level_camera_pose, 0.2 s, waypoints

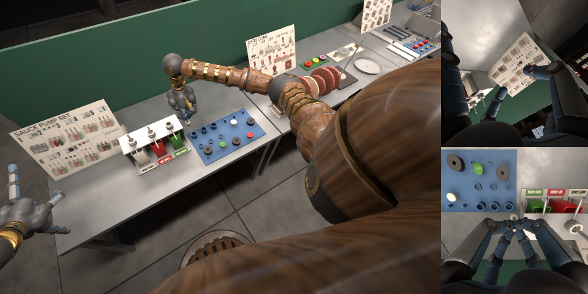R -173 733 628, 0 100 0, -97 0 25, 4, tips 0 -13 179, 13 0 179, 0 11 179, -12 0 179. L -640 690 191, -38 66 65, -86 0 -50, 57, tips 0 39 179, 146 0 158, 0 -38 179, -145 0 158. Base. Camera 1772, 0 86 52, 100 0 0
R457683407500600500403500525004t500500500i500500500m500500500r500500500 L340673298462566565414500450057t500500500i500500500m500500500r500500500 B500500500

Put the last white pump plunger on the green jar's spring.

R446677406500600500403500524000t500508495i488500493m501487493r512500493 L340673298462566565414500450058r499500500
